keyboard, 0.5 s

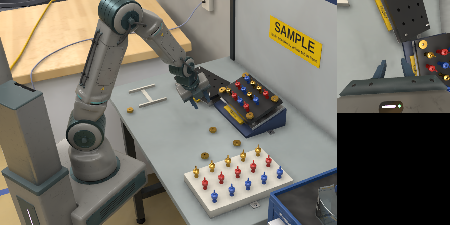R 55 909 1428, 29 89 35, 89 -38 23, 42. Base. Camera 1782, -4 55 83, 100 7 0

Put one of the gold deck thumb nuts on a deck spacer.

> d31 f31 s76 k17 e11 j17
